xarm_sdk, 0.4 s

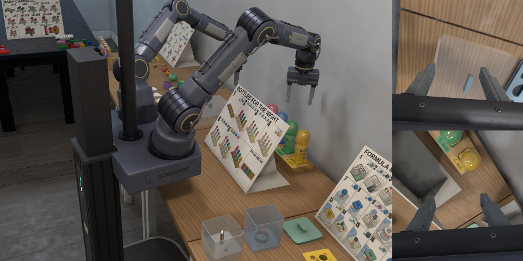R 572 -188 314, 0 0 -100, 74 -67 0, 69. L 597 312 190, 0 -1 -100, -100 -4 0, 69. Base. Camera -496 -1265 954, 44 76 -47, 87 -49 3
right.set_servo_cartesian([571.6, -188.0, 314.3, 180.0, -0.2, 47.9])
right.set_gripper_position(535)
left.set_servo_cartesian([596.9, 312.5, 190.2, 180.0, -0.3, -87.8])
left.set_gripper_position(532)
base.move(0.0, 0.0, 0.0)

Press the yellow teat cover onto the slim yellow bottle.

right.set_servo_cartesian([567.7, -188.6, 319.9, 180.2, 0.0, 47.9])
left.set_servo_cartesian([597.2, 312.5, 190.0, 179.9, -0.3, -87.8])
base.move(-0.1, 0.0, 0.0)
